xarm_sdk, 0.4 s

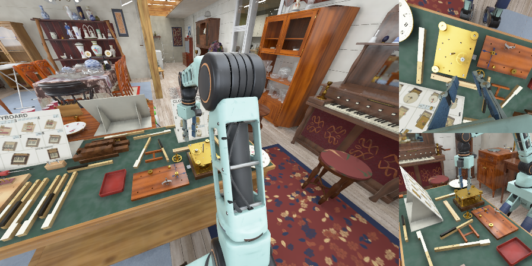R 546 -61 184, 0 0 -100, -45 89 0, 42. Base. Camera 2 103 602, 76 -30 -58, -37 -93 0
arm.set_servo_cartesian([546.0, -60.7, 183.6, 179.7, -0.1, -153.1])
arm.set_gripper_position(258)
base.move(0.0, 0.0, 0.0)

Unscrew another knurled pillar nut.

arm.set_servo_cartesian([555.7, -145.0, 179.6, 180.1, -0.1, -170.0])
base.move(-0.2, 0.0, 0.0)
